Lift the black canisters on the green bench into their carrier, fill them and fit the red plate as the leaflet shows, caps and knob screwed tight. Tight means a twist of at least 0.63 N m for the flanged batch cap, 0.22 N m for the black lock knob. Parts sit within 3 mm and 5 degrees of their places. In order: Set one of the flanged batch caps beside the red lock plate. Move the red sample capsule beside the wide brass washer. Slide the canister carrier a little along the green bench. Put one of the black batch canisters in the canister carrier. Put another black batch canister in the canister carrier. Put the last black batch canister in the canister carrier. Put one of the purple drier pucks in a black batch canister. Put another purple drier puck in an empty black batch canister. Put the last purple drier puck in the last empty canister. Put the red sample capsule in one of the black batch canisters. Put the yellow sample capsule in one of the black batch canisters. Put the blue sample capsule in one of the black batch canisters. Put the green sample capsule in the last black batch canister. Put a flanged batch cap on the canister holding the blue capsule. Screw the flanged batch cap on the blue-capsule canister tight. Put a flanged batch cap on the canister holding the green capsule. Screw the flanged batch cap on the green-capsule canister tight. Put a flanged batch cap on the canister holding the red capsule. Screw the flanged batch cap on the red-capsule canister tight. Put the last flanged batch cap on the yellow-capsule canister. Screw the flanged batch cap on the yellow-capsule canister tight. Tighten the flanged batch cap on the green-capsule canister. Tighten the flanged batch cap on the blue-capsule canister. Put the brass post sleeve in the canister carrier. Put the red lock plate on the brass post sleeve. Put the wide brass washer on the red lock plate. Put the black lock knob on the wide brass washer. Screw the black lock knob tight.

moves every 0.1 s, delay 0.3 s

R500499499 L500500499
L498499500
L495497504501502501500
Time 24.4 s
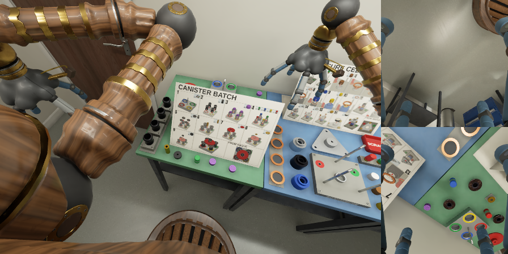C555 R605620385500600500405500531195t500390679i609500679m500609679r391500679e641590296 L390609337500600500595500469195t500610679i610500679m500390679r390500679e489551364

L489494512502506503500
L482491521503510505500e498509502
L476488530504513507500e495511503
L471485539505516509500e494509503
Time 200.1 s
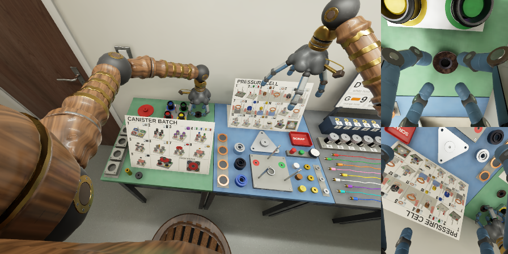C555 R605620385500600500405500531195t500390679i609500679m500609679r391500679e641591295 L512704424499600500435500576063t500541679i541500679m500459679r459500679e435590370

L500507498e507506498
hold
L499499499
Lt500497500i497500500m500503500r503500500
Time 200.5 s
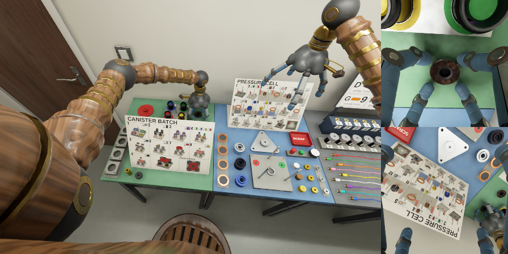C555 R605620384500600500405500531195t500390679i609500679m500609679r391500679e641590295 L512712424499600500435500576063t500541679i541500679m500459679r459500679e437593369

Lt500491500i491500500m500509500r508500500
Lt500497500i498500500m500502500r502500500
Lt500496498i493500497m500507497r507500497
Lt500493496i488500494m500512494r513500494
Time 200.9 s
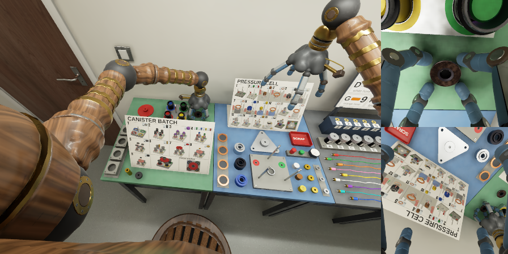C555 R605620385500600500405500531195t500390679i609500679m500609679r391500679e641590295 L512712424500600500435500576056t500538679i538500679m500462679r461500679e437593369

Lt500487494i480500491m500520491r520500491
hold
Lm500517493
hold
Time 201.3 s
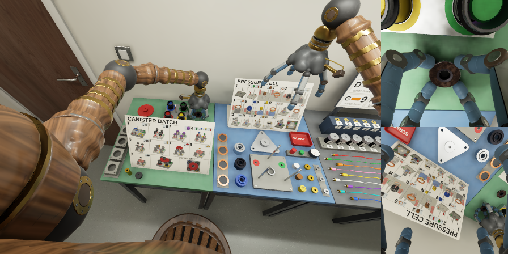C555 R605620384500600500405500531195t500390679i609500679m500609679r391500679e641590295 L512712424499600500435500576049t500535678i534500677m500466677r466500677e437593369

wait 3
L499486499500499499500
L497473499500497499500
L491460501500492500500e489478504
L485453502500487500500e484473504
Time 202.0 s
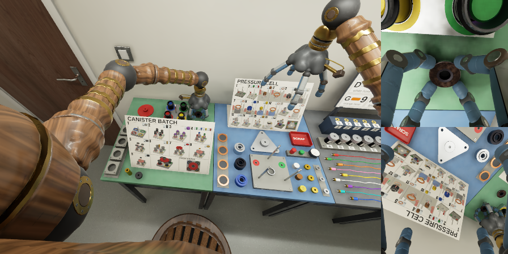C555 R605620384500600500405500531195t500390679i609500679m500609679r391500679e641590295 L512712424500600500435500576048t500535678i534500677m500467677r466500677e436592369

L476452506500483500500e478473502
L467457508499481500500e476478500
L460464510499480500500e472482496
L454473511499479500500e471487494
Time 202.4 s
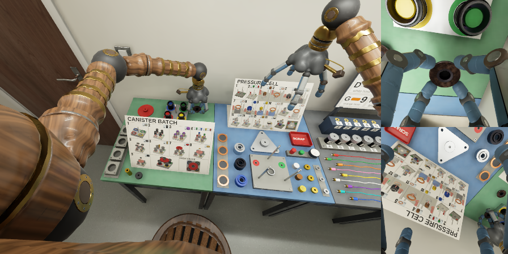C555 R605620384500600500405500531195t500390679i609500679m500609679r391500679e641591295 L507694425500600501424499565048t500535678i534500677m500467677r466500677e425579370

L450483512499479500500e473491493
L449492512499480500500
L451503512500482500500
L457515510500485500500e486513494
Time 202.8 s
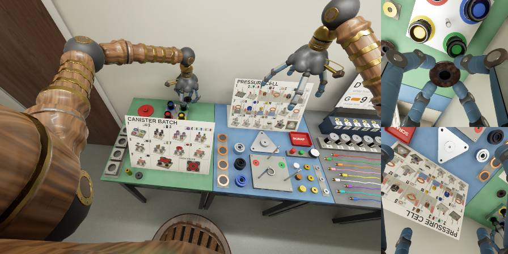C555 R605620384500600500405500531195t500390679i609500679m500609679r391500679e641590295 L489680431500600501408500539048t500535678i534500677m500467677r466500677e411571368

L471523507500489501500r518501492e497515497
L485525503500492501500e504518499
L495516500e508513501
hold
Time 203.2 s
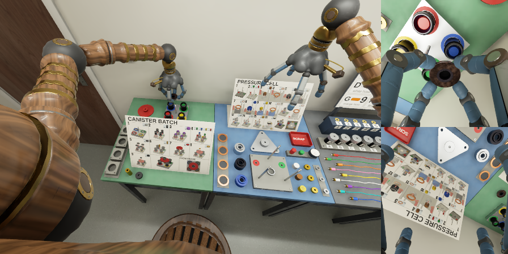C555 R605620385500600500405500531195t500390679i609500679m500609679r391500679e641590295 L469683436500600500401500513048t500535678i534500677m500467677r466500677e402575364

hold
hold
hold
hold
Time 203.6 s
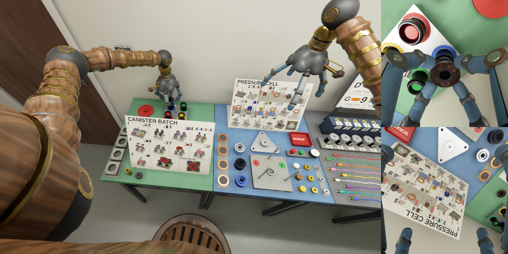C555 R605621384500600500405500531195t500390679i609500679m500609679r391500679e641591295 L466690437500600500400500509048t500535678i534500677m500467677r466501677e403578364

hold
L501499498
hold
hold
hold
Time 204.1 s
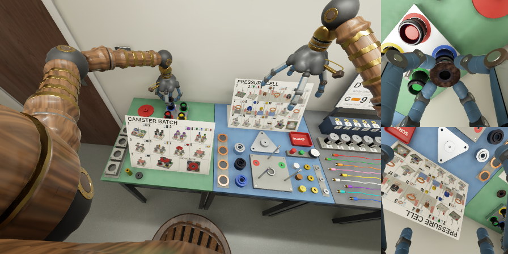C555 R605621385500600500405500531195t500390679i609500679m500609679r391500679e641591295 L467690437500600500400500509048t500535678i534500677m500467677r466501677e403578364

L501507499
L501514499
L500511499
hold
hold
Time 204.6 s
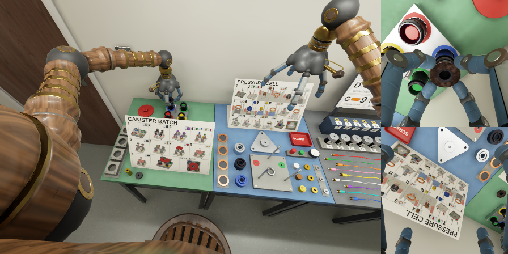C555 R605621385500600500405500531195t500390679i609500679m500609679r391500679e641591295 L467693437500600500400500509048t500535678i534500677m500467677r466501677e404581364

Lt500491496i487500494m500512495r514501494
Lt500497498i495500498m500504498r505500498
Lt500501500i501500500m500499500r499500500
Lt500501500i501500500m500499500r499500500
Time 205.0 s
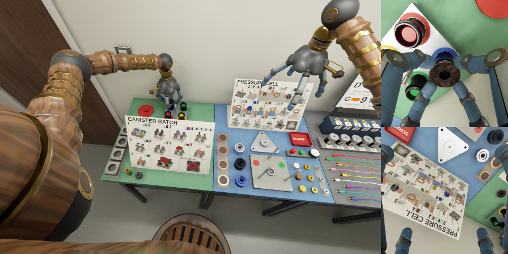C555 R605621385500600500405500531195t500390679i609500679m500609679r391500679e641591295 L467695437500600500400500509048t500535678i534500677m500467677r466501677e404581364

Lt500502500i501500500m500499500r498500500
Li501500500
L500498499r500500499
L500490499r501500500
L501483498t500500501i499500501m500498501r500500501
L501487498t500494501i494500501r505500502
Lt500490501i490500501r509500501
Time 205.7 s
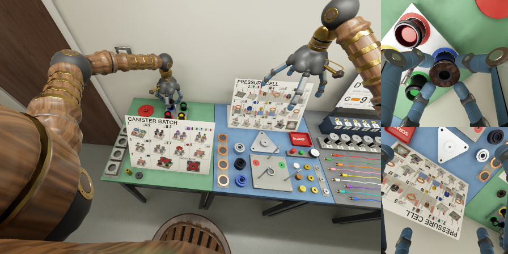C555 R605621385500600500405500531195t500390679i609500679m500609679r391500679e641591295 L467694437500600500400500509054t500537678i536500678m500464678r463500677e403580364

L500499499t500489500i488500500r511500500
Lt500488500i488500500r513500500
Lt500497499i495500498m500507499r505500498
Lt500491495i485500492m500520493r515500492
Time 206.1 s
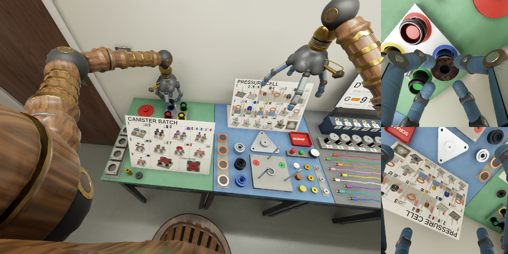C555 R605621385500600500405500531195t500390679i609500679m500609679r391500679e641591295 L467690437500600500400500509048t500530679i530500679m500462679r469500679e403579364

Lt500498500i498500500m500503500r503500500
Lt500499502m500503502
Lt500501503m500504504
Lm500509501
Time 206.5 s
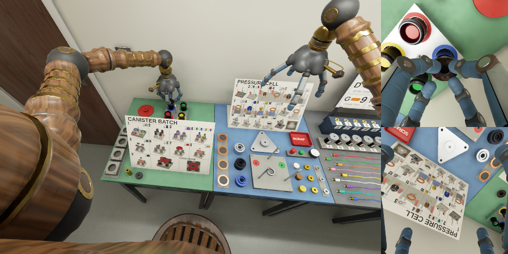C555 R605621385500600500405500531195t500390679i609500679m500609679r391500679e641591295 L467690437500600500400500509027t500520676i517500675m500474675r482500675e403579364

Lt500492496i489500494m500509494r511500494
L500499499500496500500t500499500i501500500m500504499r500499500e507500503
L500499499500480500500t500502501r498500501e507500503
L501500498501462499500i506500503m500499503
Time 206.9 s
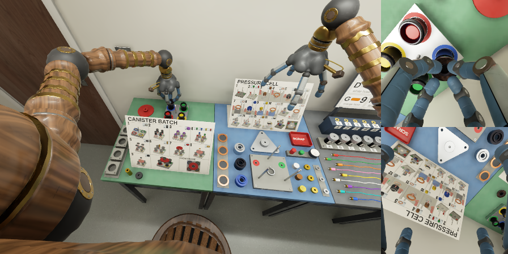C555 R605621385500600500405500531195t500390679i609500679m500609679r391500679e641591295 L467690437500600500400500509023t500520679i520500679m500477679r480500679e403579364

L501500498501454499500e505504502
L500499499500453500500
L500498499500454500500e507503503
L501500498500454500500
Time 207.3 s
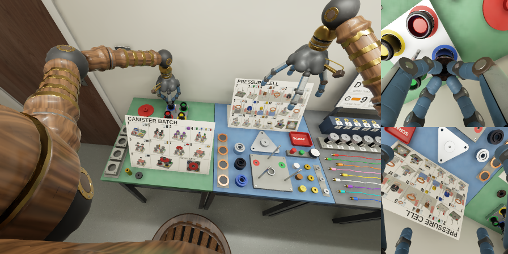C555 R605620385500600500405500531195t500390679i609500679m500609679r391500679e641590295 L467690437500600500405500469021t500520679i520500678m500479679r481500678e402578364

L501499499500453500500e505502501
L500499498500453500500
L500498499500453500500e505502501
L500499499500453500500
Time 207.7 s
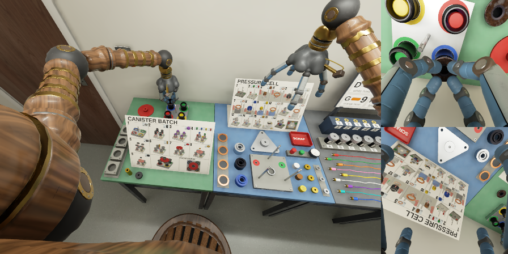C555 R605620385500600500405500531195t500390679i609500679m500609679r391500679e641590295 L467690437500600500449500414021t500520679i520500679m500479679r480500678e403578364

L500499499500454500500e507501502
L500499498500454500500
L500498499501453500500e504502501
L500499498501453500500
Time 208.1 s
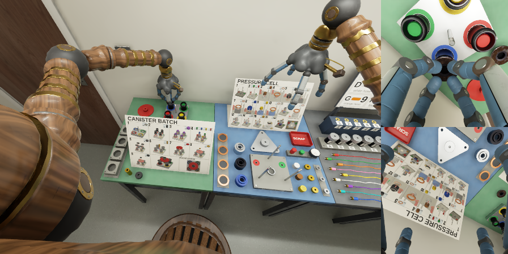C555 R605620385500600500405500531195t500390679i609500679m500609679r391500679e641590295 L467690437499600500520500402021t500520679i520500679m500479679r480500678e404577364

L500499499500454500500e505502501
L500502498500454500500
L500504499500465500500e506505501
L500505499500501500500e508505502
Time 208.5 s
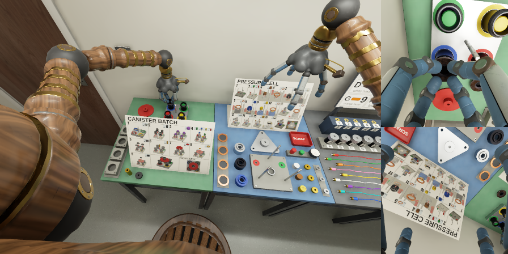C555 R605620385500600500405500531195t500390679i609500679m500609679r391500679e641590295 L467690437499600500580500440021t500520679i520500679m500479679r480500678e403577364

L499506499500533500500e508506502
L499506498500546500500e504507500
L499506498500548500500i501500501e505508501
L499506498500548501500m501500501r499500501e507507502
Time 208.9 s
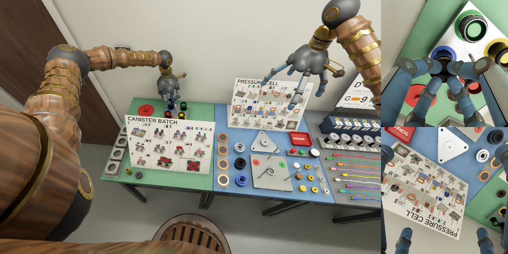C555 R605620385500600500405500531195t500390679i609500679m500609679r391500679e641591295 L467691437500600500592500460020t500519678i520500678m499480678r480500678e404578365

L499506499500547501500e505506500
L499506499500547500500t500502501m502499501r499499501e505507501
L499506498500548500500i502500501e505507501
L499506498500548500500e505506501
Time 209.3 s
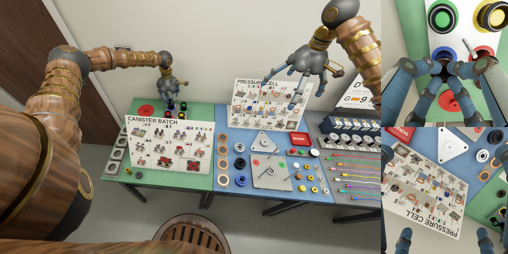C555 R605620385500600500405500531195t500390679i609500679m500609679r391500679e641591296 L467691437500600500543500410019t500519678i519500678m499481678r480501678e404578365

L499506499500547500500m502498501e505507501
L500506499500547500500r498498501e504507500
L500506499500547500500e506507501
L500506499500548500500t500502501i503500501m502497501e506506501
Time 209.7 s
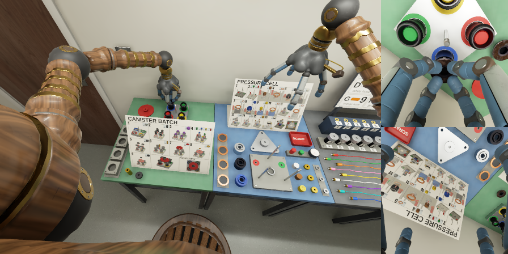C555 R605620385500600500405500531195t500390679i609500679m500609679r391500679e641591296 L467691437500600500473500404019t500520678i519500678m499481678r480501679e404578365

L500506499501548500500e504506501
L500506498501547500500t500502502i503499502e502507500
L500506499500547500500m501497502r497497502e504507500
L501506499500548500500t500503502m501497502e506507501
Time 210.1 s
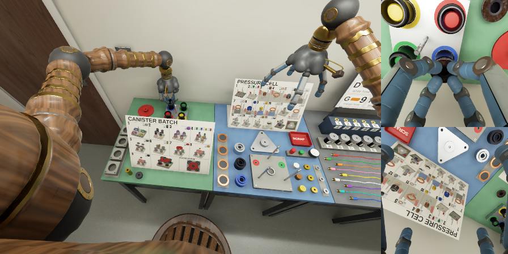C555 R605621385500600500405500531195t500390679i609500679m500609679r391500679e641591296 L467691438500600500416500445019t500520678i520500678m500481678r481501678e404579365

L501506498500548499500e506507502
L501506498500547499500e504507501
L501505498500547499500e504507501
L501504498500547500500i504499501e505506501
